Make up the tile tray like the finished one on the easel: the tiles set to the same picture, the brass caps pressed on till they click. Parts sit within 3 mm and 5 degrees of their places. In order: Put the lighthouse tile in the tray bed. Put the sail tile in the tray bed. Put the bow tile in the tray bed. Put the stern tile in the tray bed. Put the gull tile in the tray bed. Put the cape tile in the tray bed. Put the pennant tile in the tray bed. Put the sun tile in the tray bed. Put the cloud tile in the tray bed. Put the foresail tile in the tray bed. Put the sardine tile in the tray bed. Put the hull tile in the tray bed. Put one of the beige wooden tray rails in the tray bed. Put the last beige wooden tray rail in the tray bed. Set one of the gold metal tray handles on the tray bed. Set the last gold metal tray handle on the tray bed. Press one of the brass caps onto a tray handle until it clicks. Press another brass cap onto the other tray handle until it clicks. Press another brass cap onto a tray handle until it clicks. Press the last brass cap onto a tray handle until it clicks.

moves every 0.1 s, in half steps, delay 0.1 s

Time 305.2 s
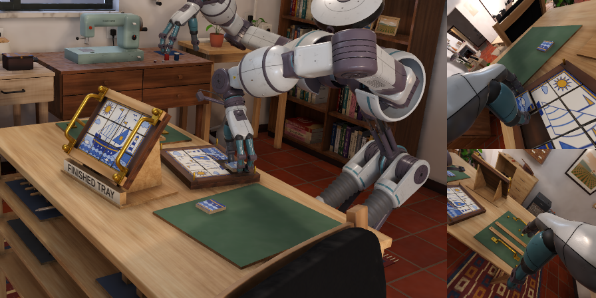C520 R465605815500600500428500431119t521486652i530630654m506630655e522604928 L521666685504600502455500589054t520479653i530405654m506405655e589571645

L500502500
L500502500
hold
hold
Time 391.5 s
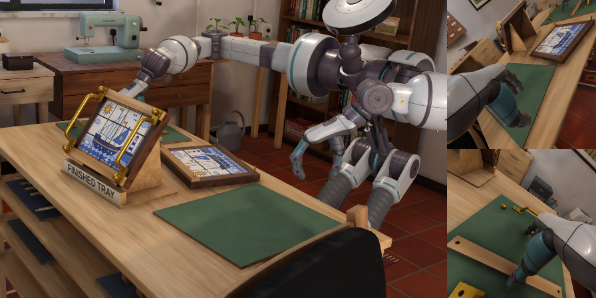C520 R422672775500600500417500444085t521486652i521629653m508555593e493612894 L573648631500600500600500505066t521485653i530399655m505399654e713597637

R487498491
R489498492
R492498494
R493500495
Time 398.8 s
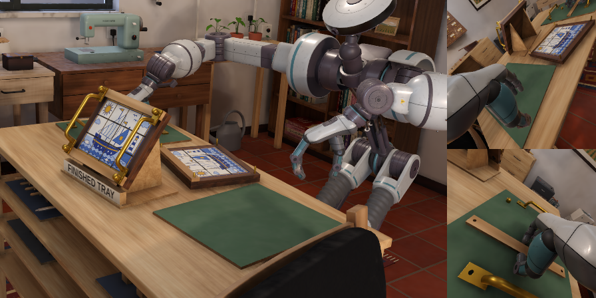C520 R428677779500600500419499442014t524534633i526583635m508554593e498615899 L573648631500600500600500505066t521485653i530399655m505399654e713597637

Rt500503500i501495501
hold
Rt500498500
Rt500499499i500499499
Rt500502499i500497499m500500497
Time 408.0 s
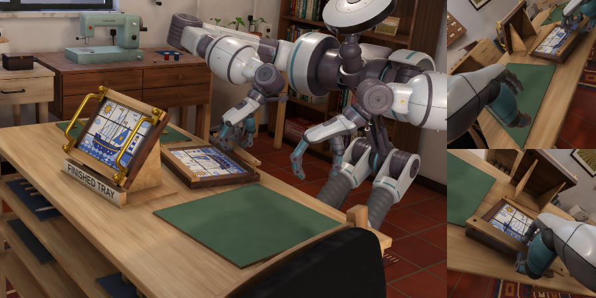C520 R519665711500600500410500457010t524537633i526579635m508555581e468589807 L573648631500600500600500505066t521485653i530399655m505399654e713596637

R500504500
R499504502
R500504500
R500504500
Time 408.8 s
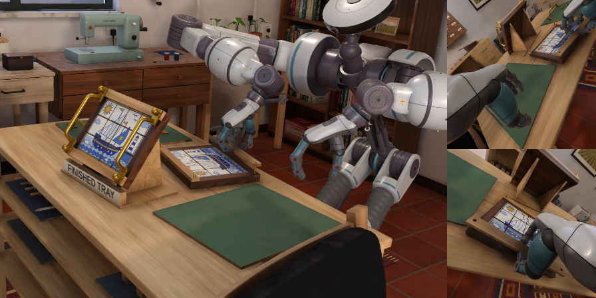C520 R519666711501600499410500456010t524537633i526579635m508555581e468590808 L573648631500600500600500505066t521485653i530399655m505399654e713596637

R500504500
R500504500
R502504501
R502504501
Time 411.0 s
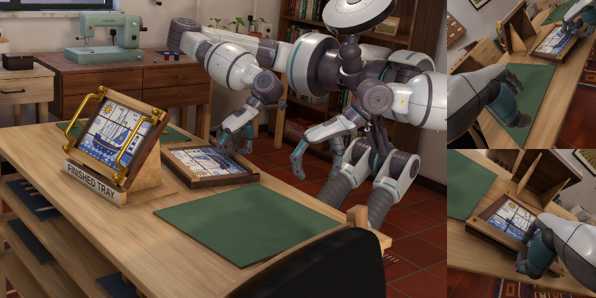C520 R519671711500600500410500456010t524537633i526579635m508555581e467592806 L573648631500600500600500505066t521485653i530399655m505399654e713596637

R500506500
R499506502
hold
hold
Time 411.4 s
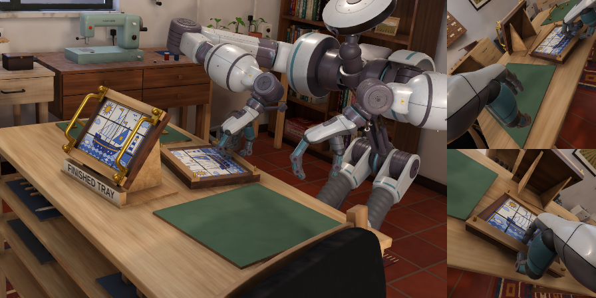C520 R519672711500600500410500456010t524537633i526579635m508555581e467593806 L573648631500600500600500505066t521485653i530399655m505399654e713596637

hold
Rt500501500i500498500
Rt499500500i500499500
Rt500499500i500501500
hold
Rt501499500i500501500
Rt500498500i500502500
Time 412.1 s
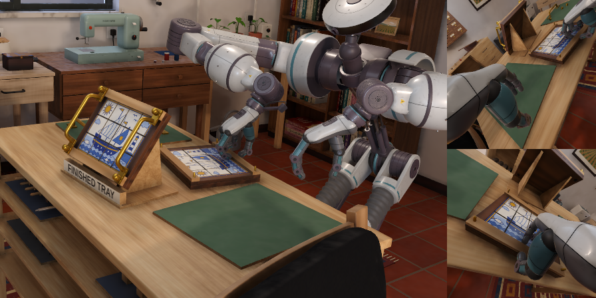C520 R519672711500600500410500456012t524535633i526580635m508555581e467593806 L573648631500600500600500505066t521485653i530399655m505399654e713596637

Rt500494500i499506499m500500501
Ri499505500m500499506
Rt500497500m500499508
Rm500500508
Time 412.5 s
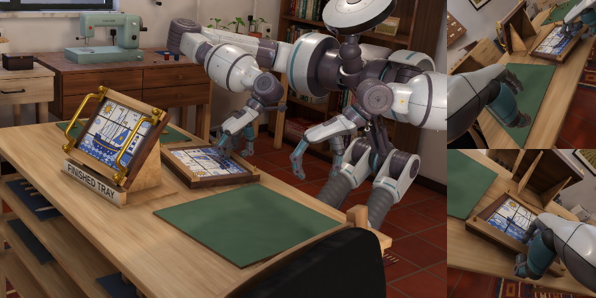C520 R519672711500600500410500456020t524530633i525586635m508554586e467593806 L573648631500600500600500505066t521485653i530399655m505399654e713596637

Ri500501500m500500506
hold
Rm500500502
hold
hold
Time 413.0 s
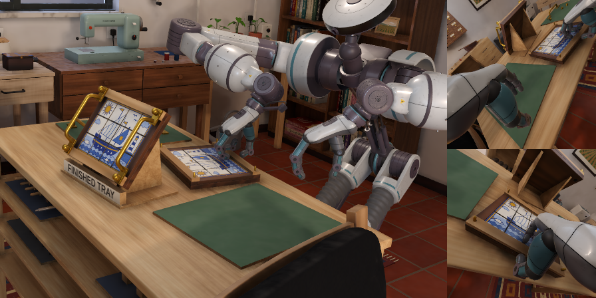C520 R519672711500600500410500456020t524530633i525587635m508554592e467593806 L573648631500600500600500505066t521485653i530399655m505399654e713596637

R500496500
R500490500
R500482500
R499476502
R499470502
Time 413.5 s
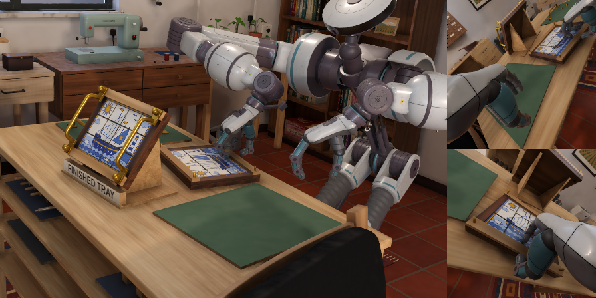C520 R519670711500600500410500456020t524530633i525587635m508554592e467592806 L573648631500600500600500505066t521485653i530399655m505399654e713596637

R500464500
R499458502e502484511
R493454503
R485460504
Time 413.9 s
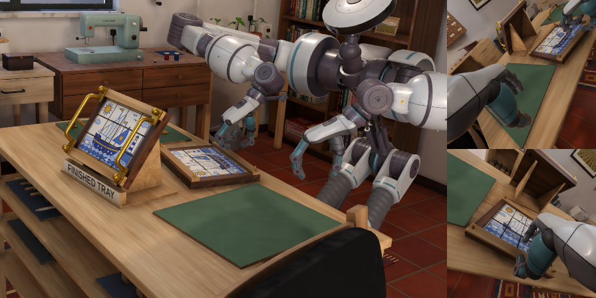C520 R519663711500600500410500456020t524530633i525587635m508554592e468588808 L573648631500600500600500505066t521485653i530399655m505399654e713596637

R475470507
R463480511500498500500
R452490515
R441496522500498500500e498520569
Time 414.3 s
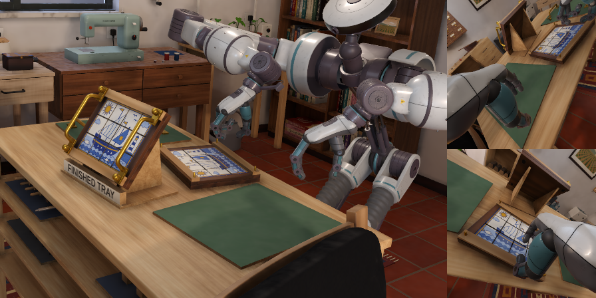C520 R514656713500600500411500455020t524530633i525587635m508554592e468585815 L573648631500600500600500505066t521485653i530399655m505399654e713596637

R431498525
R423500526500498500500
R414498528
R408500530499498502500e509528587
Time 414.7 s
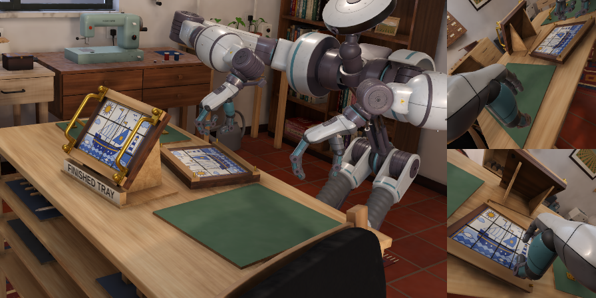C520 R500655718500600500411500454020t524530633i525587635m508554592e468589831 L573648631500600500600500505066t521485653i530399655m505399654e713596637

R404502533499496502500e513530585
R401504533500496500500e515528579
R402500531e515524572
R405500534500498500500
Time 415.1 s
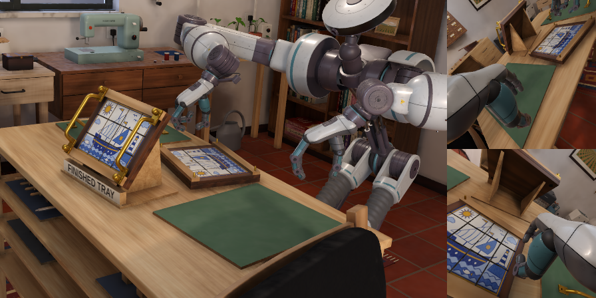C520 R477656725500600500413501452020t524530633i525587635m508554592e472595852 L573648631500600500600500505066t521485653i530399655m505399654e713597637

R404498535499496502500
R401498536
R401498533499498502500
R404500533499498502500
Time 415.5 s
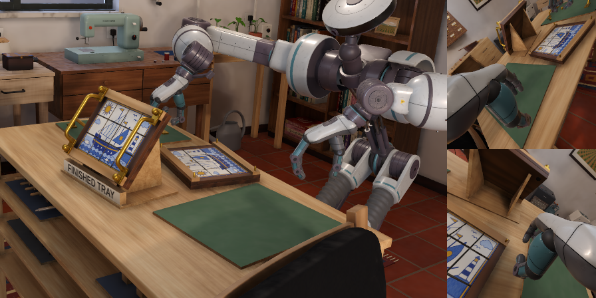C520 R456655732500600500414500450020t524530633i525587635m508554592e475598863 L573648631500600500600500505066t521485653i530399655m505399654e713597637

R405502531499496502500
R404502533e508516523
R404502533499498502500e506516516
R404500533500498500500e505510513
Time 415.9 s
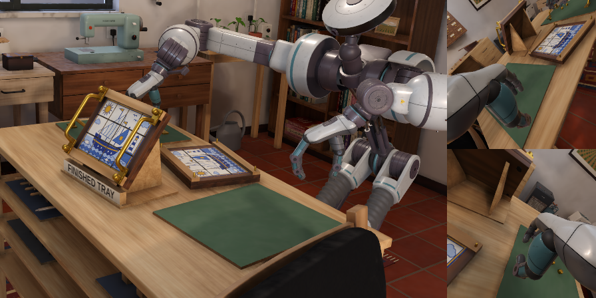C520 R435655739500600500415500448020t524530633i525587635m508554592e477601868 L573648631500600500600500505066t521485653i530399655m505399654e713596637

R404498533499498502500
R405498531499496502500
R405500531
R412500528499498502500
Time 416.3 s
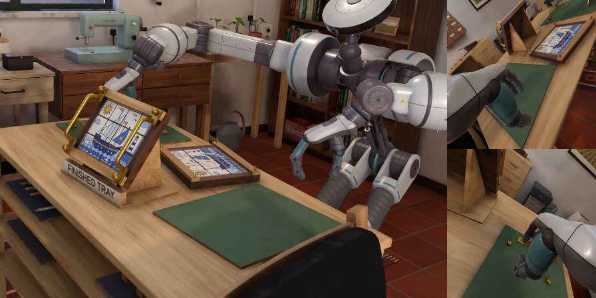C520 R417655745500600500416501446020t524530633i525587635m508554592e478601869 L573648631500600500600500505066t521485653i530399655m505399654e713596637

R420500527499498502500
R428500525
R437500524500498503500e494506491
R446500521
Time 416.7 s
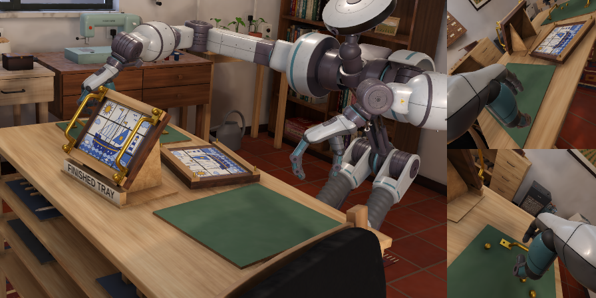C520 R397655752501600500417500444020t524530633i525587635m508554592e476601866 L573648631500600500600500505066t521485653i530399655m505399654e713596637

R454500517
R464498514
R471498509
R481498506
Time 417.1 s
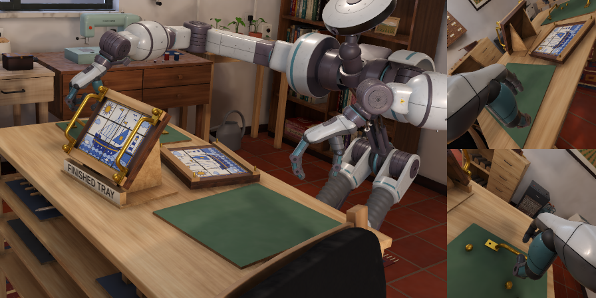C520 R388655755500600500417500444020t524530633i525587635m508554592e476601864 L573648631500600500600500505066t521485653i530399655m505399654e713596637

R488498504
R493500503
hold
hold
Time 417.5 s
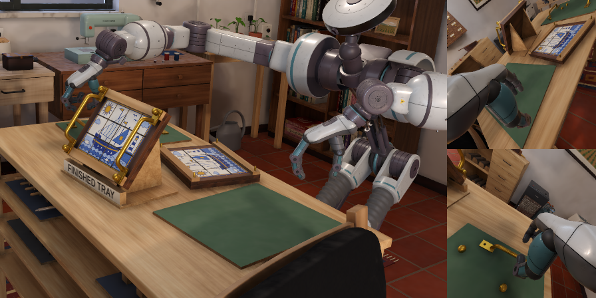C520 R386655756500600500417500444020t524530633i525587635m508554592e475601864 L573648631500600500600500505066t521485653i530399655m505399654e713596637

hold
Rt500499501i500501502m500500501
Rt500493510i499510512m499502514
Rt501482518i501526519m498513538
Rt500469517i502534514m498548555
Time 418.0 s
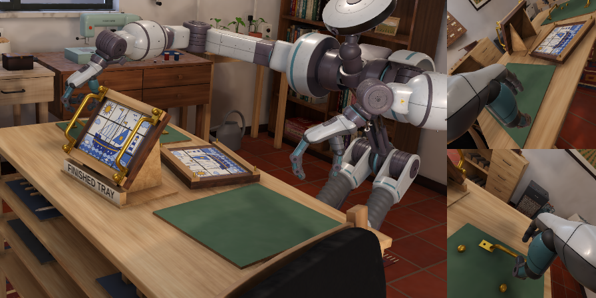C520 R386655756499600500417500444037t525521644i524601649m508556611e475601864 L573648631500600500600500505066t521485653i530399655m505399654e713596637

Rt498467508i505526505m498571543
Rm499559519
Rt498490499i503504500
Rt498495499i501504500m500509500
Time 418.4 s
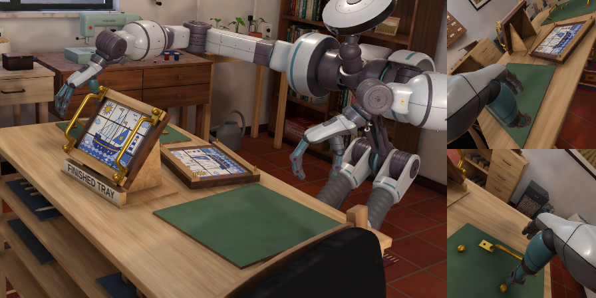C520 R386655756499600500417500444116t523490653i529627654m505625655e475601864 L573648631500600500600500505066t521485653i530399655m505399654e713596637

hold
hold
R500502500t500506502i500498501m500498500
R500504500t500510501i500495500m500494499
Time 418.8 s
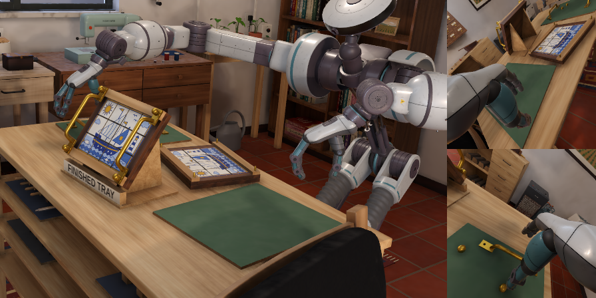C520 R386655756499600500417500444119t521487652i530627654m505630655e475601864 L573648631500600500600500505066t521485653i530399655m505399654e713596637

R500508500t500512501i500492500m500491500
R499512502t500511500i500491500m500490500
R499516502t500510500i500491500m500489500
R500516500t500511500i500490500m500489500
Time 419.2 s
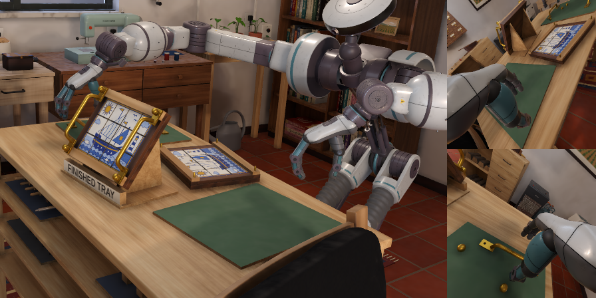C520 R386658756499600500417500444093t522503653i530615655m505617654e475601864 L573648631500600500600500505066t521485653i530399655m505399654e713596637

R500516500t500511500i500490500m500489500
R500516500t500511500i500490500m500490500
R500518500t500510500i500490500m500490500
R500518500t500509500i500489500m500490500
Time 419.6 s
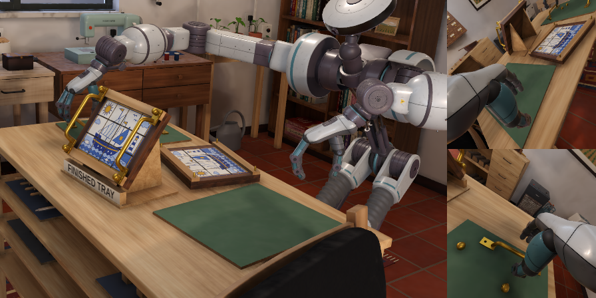C520 R386661756499600500417500444066t522516653i529602655m506603654e475602864 L573648631500600500600500505066t521485653i530399655m505399654e713596637

R500516500t500508500i500489500m500489500
R500514500t500508500i500489500m500489500
R500512500t500509500i500489500m500489500
R500510500t500509500i500494500m500489500
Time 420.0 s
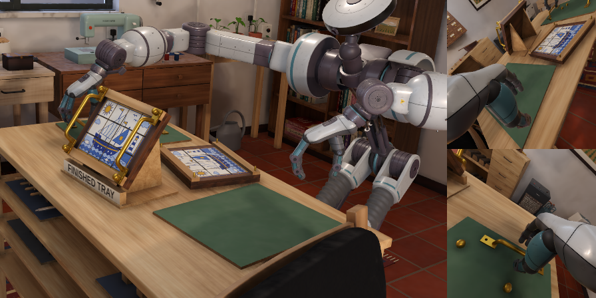C520 R386664756499600500417500444045t522525653i529590655m506591655e475602864 L573648631500600500600500505066t521485653i530399655m505399654e713596637

R498508499t500504500i500494500m500495500
R498506499t500504500m500496500
R500504500t500502499
Rt501510498i500494498m500495499
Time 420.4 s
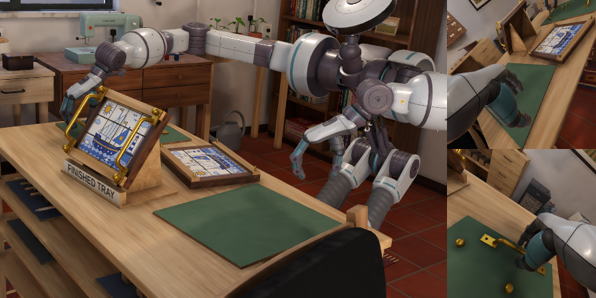C520 R386666756499600500417500444029t522533653i529582655m506582655e475603863 L573648631500600500600500505066t521485653i530399655m505399654e713596637

Rt500502500i500499500m500499500
Rt500504499i500496499m500498499
Rt499497501i500502501m500501501
Rm500501500
Rt500498501i501500501m500499501
Rt500504500i500495500m500495500
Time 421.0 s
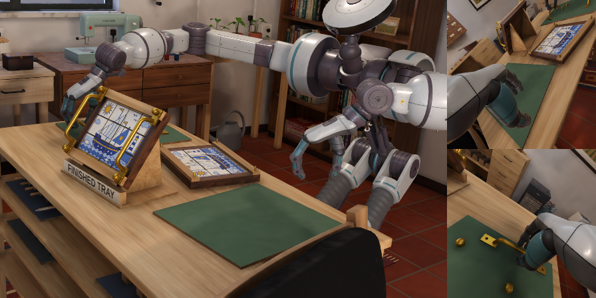C520 R386666756499600500417500444024t522536653i529580655m506581655e475603863 L573648631500600500600500505066t521485653i530399655m505399654e713596637

Rt500506500i500494500
Ri500494500m500494500
Rt500504500i500494500m500495500
Rt500504500i500494500m500494500
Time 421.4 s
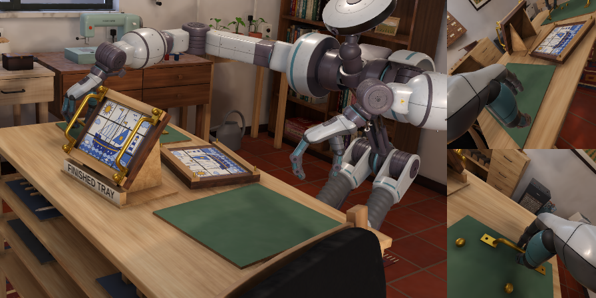C520 R386666756499600500417500444014t522540653i530574655m506575655e475603863 L573648631500600500600500505066t521485653i530399655m505399654e713596637

Rt500505500i500493500m500494500
Rt500499500m500494500
Rt500505498i500495498m500498498
Rt501515495i500491496m501497497
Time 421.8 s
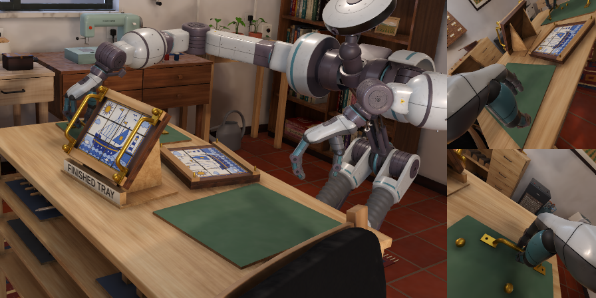C520 R386666756499600500417500444007t521541654i530568656m505568655e475603863 L573648631500600500600500505066t521485653i530399655m505399654e713596637

Rt502525491i499488494m501496496
Rt503524491i499486494m501494497
Rm500493497
Rt502514495i500488495
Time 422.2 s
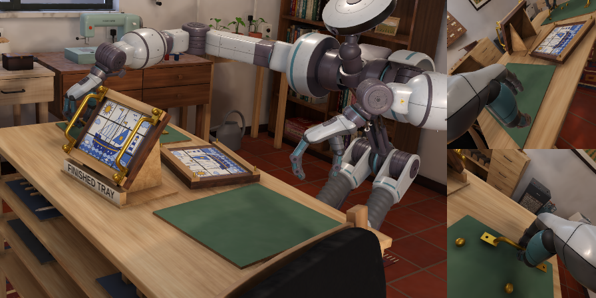C520 R386666756499600500417500444000t521552650i529565653m506565652e475603863 L573648631500600500600500505066t521485653i530399655m505399654e713596637

hold
Rt502514495m500498499
Rt502515495m500497499
Ri499487495
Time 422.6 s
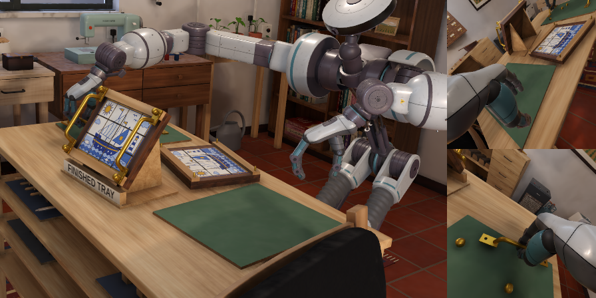C520 R386666756499600500417500444000t521552650i530565653m506564652e475603863 L573648631500600500600500505066t521485653i530399655m505399654e713596637

R500498500
R500496500i499486494m500497499
R500492500t503516494
R500490500i499486494m501497499
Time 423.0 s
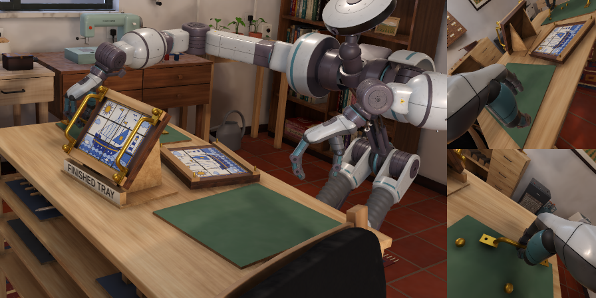C520 R386666756499600500417500444000t521553651i530565654m506563652e475603863 L573648631500600500600500505066t521485653i530399655m505399654e713596637

R501488498m501497499
R501486498
R500484500
R500486500i499485494
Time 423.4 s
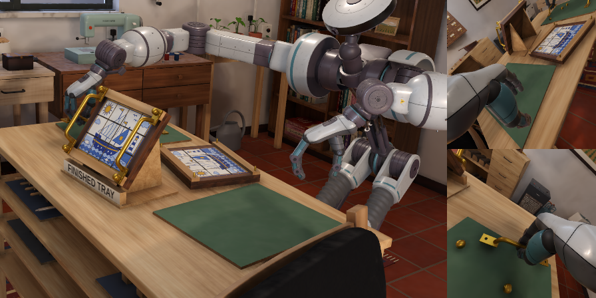C520 R386663756499600500417500444000t521553651i530565654m506563652e475602863 L573648631500600500600500505066t521485653i530399655m505399654e713596637

R500488500
R500490500m500496498
hold
R500496500
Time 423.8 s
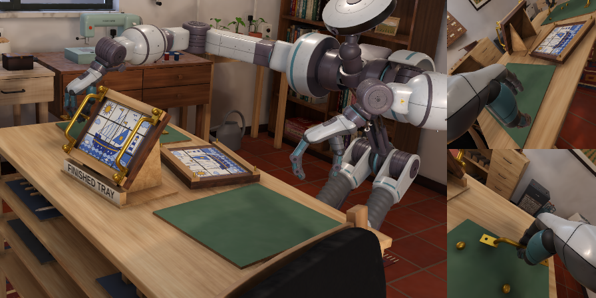C520 R386661756499600500417500444000t521552651i529565654m506563652e475602863 L573648631500600500600500505066t521485653i530399655m505399654e713596637

R500496500t503517493
hold
hold
hold
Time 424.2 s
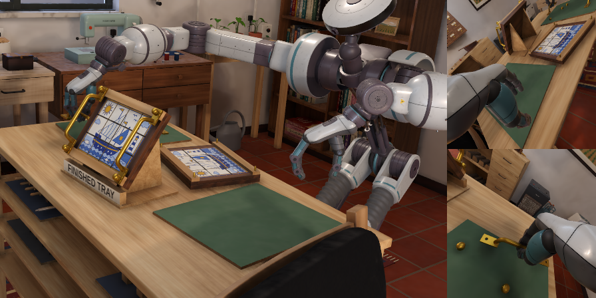C520 R386661756499600500417500444000t521552651i529565654m506562652e475601863 L573648631500600500600500505066t521485653i530399655m505399654e713596637

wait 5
R500494500
R500488500
R500482500
R500478500
R502472501e499502502
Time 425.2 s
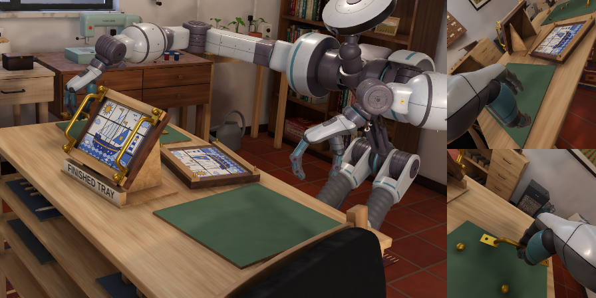C520 R385658756499600500417500444000t521552651i529565654m506562652e475601863 L573648631500600500600500505066t521485653i530399655m505399654e713596637

R503470500500498500500
R508476499
R516480499500498500500
R523486499500496500500
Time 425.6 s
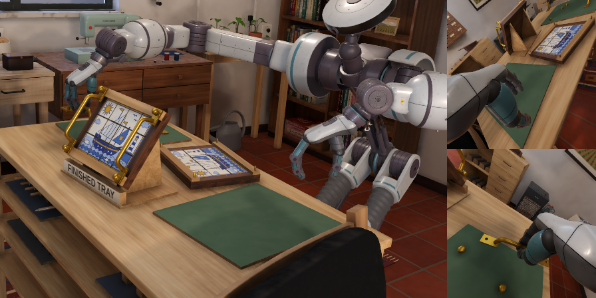C520 R387653756499600500418499443000t521552651i528565654m506562652e476601864 L573648631500600500600500505066t521485653i530399655m505399654e713596637

R530490499500496500500
R537496499501494498500
R542500500501490498500
R548500502500490500500
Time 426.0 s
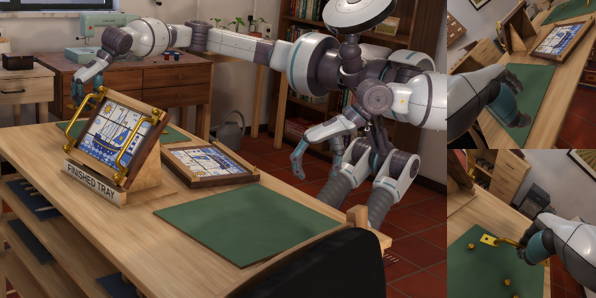C520 R392651755499600500420500441000t521552651i528565654m506562652e477601867 L573648631500600500600500505066t521485653i530399655m505399654e713596637

R553498501498488499500
R558498497500486497500
R563500498501486498500
R570500498501484498500
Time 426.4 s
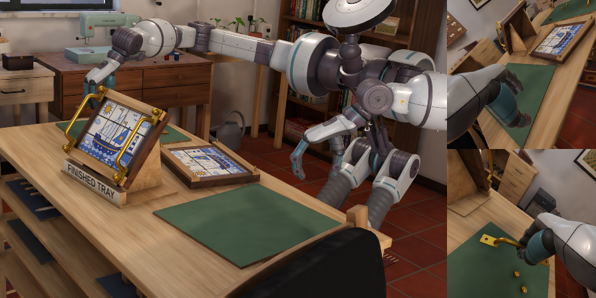C520 R405651755500600500426500433000t521552651i528565654m506562652e480602874 L573648631500600500600500505066t521485653i530399655m505399654e713596637

R574498499500484497500
R577496495500482497500
R578498496501482498500
R577500495501482498500
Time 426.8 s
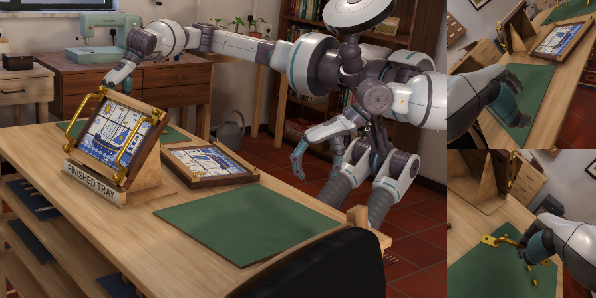C520 R421651755500600500435500424000t521552651i528565654m506562652e484604880 L573648631500600500600500505066t521485653i530399655m505399654e713596637

R576500497500482497500
R577498498500482497500
R578500496500482497500
R578500494501484498500
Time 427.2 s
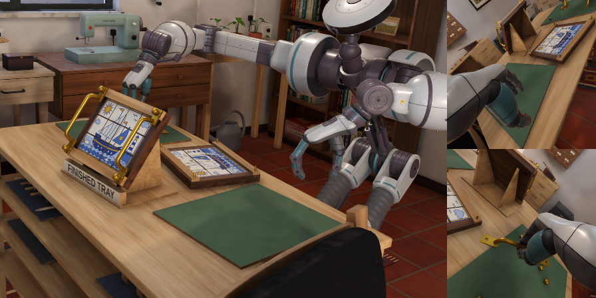C520 R436651754500600501444500417000t521552651i528565654m506562652e486606884 L573648631500600500600500505066t521485653i530399655m505399654e713596637

R575500491501484498500
R571500486501484498500
R567500481500484497500
R565498477500484497500
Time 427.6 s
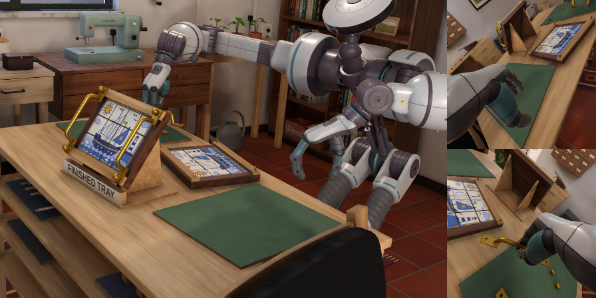C520 R452651752500600501455501411000t521552651i528565654m506562652e488607887 L573648631500600500600500505066t521485653i530399655m505399654e713596637

R562498475501484498500
R558498470500484500500e488496482
R555498463498486499500e483496476
R553500459500486497500e479492471
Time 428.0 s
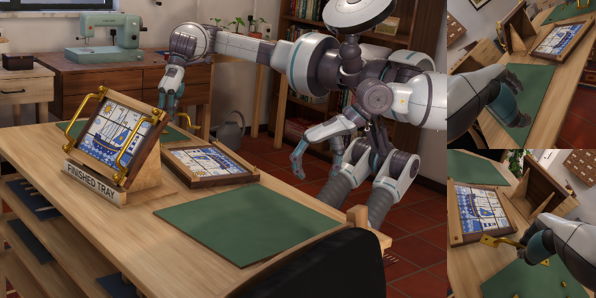C520 R465651747500600501465501406000t521552651i528565654m506562652e486606884 L573648631500600500600500505066t521485653i530399655m505399654e713597637

R551500452501484498500e475484463
R547500447500484500500
R543498442500484500500
R540498440501484498500
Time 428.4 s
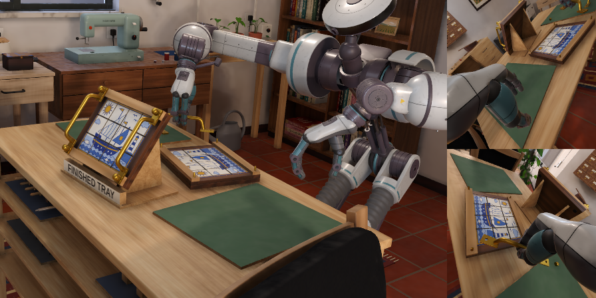C520 R476651737500600502476501403000t521552651i528565654m506562652e481603876 L573648631500600500600500505066t521485653i530399655m505399654e713596637

R539498434498482499500
R539500430498482499500e471482430
R538500429500484500500
R538500429500484500500
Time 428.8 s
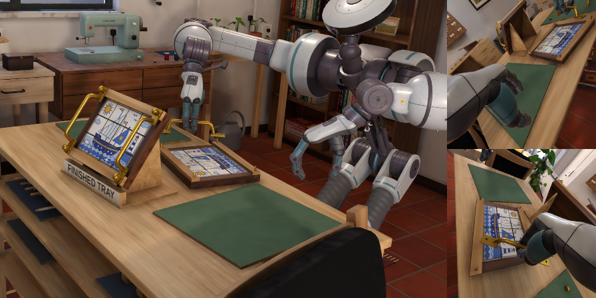C520 R486651721500600502490502400000t521552651i528565654m506562652e474597858 L573648631500600500600500505066t521485653i530399655m505399654e713596637

R537500430498482499500
R534500431498482499500
R533500433500482500500e482492424
R534498431500482500500
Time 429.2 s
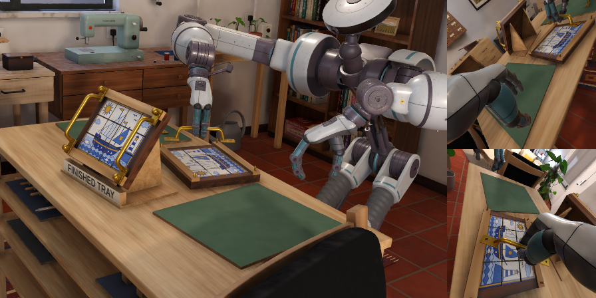C520 R493652706500600502503502400000t521552651i528565654m506562652e469593841 L573648631500600500600500505066t521485653i530399655m505399654e713596637

R534498431500484500500
R534496431497484500500
R534496434497484500500
R535498439500484500500e496498429
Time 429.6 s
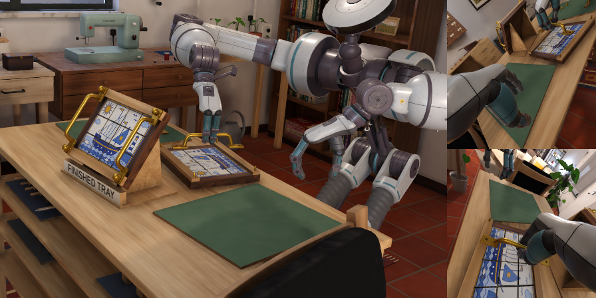C520 R500651693500600503514503401000t521552651i528565654m506562652e468591828 L573648631500600500600500505066t521485653i530399655m505399654e713596637

R532500444500486500500
R528500449500488500500
R526496452498488499500
R524500458498490499500
